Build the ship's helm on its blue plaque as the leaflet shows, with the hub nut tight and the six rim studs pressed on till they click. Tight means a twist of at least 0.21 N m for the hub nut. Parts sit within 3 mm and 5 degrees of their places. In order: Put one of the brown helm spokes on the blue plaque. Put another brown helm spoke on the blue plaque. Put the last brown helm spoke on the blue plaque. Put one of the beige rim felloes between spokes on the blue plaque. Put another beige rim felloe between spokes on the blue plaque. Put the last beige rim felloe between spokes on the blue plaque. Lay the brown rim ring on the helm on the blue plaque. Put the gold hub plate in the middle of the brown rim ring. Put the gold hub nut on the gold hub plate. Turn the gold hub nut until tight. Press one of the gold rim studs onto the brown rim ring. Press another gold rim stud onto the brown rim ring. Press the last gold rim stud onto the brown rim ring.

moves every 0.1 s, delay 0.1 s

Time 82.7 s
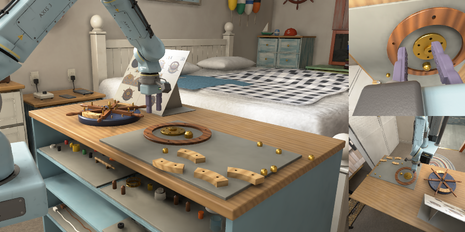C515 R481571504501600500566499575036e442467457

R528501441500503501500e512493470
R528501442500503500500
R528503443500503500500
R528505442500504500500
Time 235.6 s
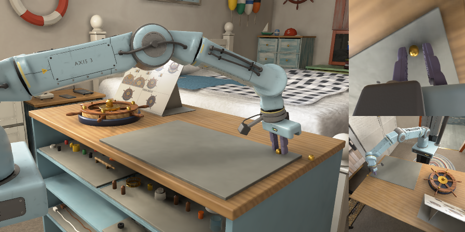C515 R573586461523597511544500410024e484516441

hold
hold
R500499500500500500476
hold
hold
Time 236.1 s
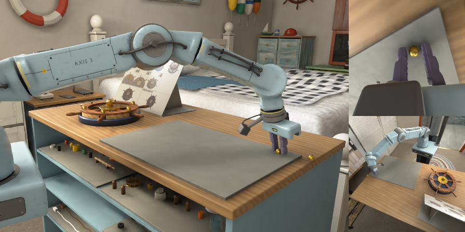C515 R573586461523597511544500410018e484516441

hold
hold
hold
R500496501
R499489501
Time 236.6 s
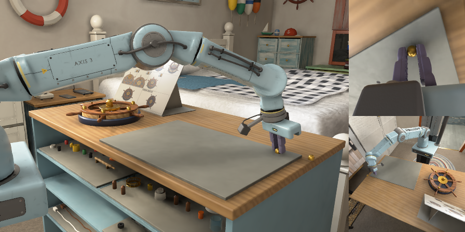C515 R573586461523597511544500410015e484516441

R495482504
R488479510e489477511
R479477519
R469477529
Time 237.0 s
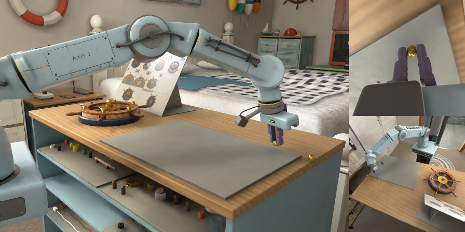C515 R570579463523597511544500410015e481509443

R462481534
R457484539
R455487540
R455489541
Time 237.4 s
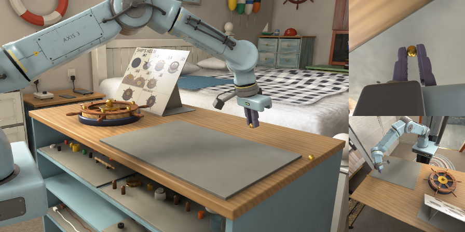C515 R554571478523597512544500410015e469493453

R455491541
R455493541
R454495542
R453496542
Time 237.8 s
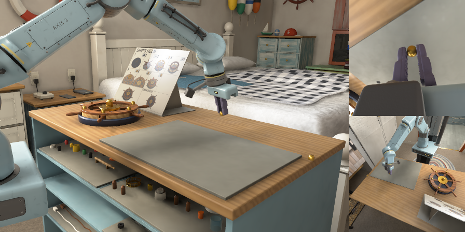C515 R535567496523597511544500410015e455483463

R454497542
R453498542
R453500542500499499500
R453500542
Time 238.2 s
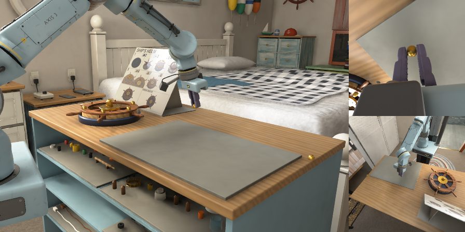C515 R514566515523597511544500410015e441478473

R454500542500500500500e466502523
R453500542
R454500542
R455499541
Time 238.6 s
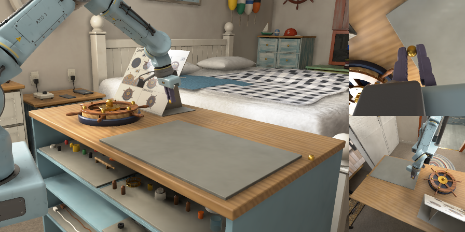C515 R494566534523597512544500410015e426478483

R453500543
R452501543
R454501541
R454500541
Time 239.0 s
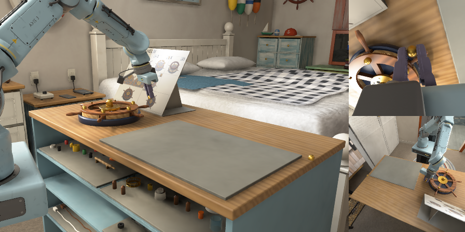C515 R474565552523597511544500410015e414482491

R454501542
R454502541
R457504539
R460506536
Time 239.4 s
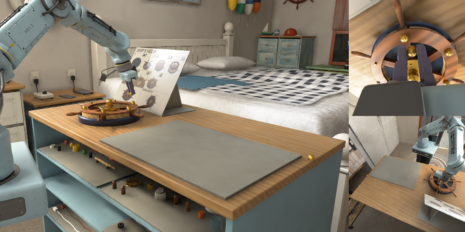C515 R454566571523597511544500410015e403490499

R467509530
R474510523
R482510516
R490510509
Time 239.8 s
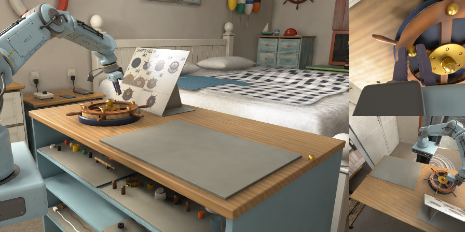C515 R439569584523597511544500410015e397502505

R495507504
hold
hold
hold
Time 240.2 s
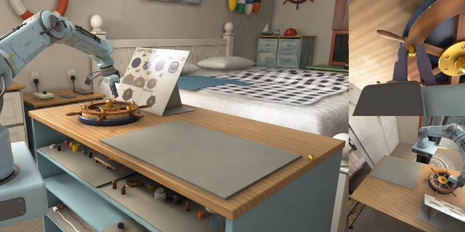C515 R436572587523597511544500410015e396505507

hold
R501502500
R502503499
R502505499
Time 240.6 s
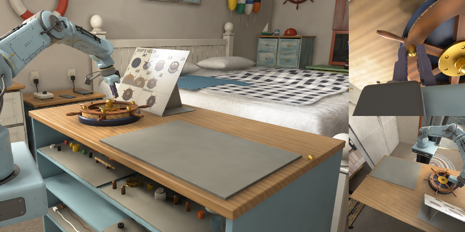C515 R436573587523597511544500410015e397505507

R501505500
R500505500
R500504500
R500506500
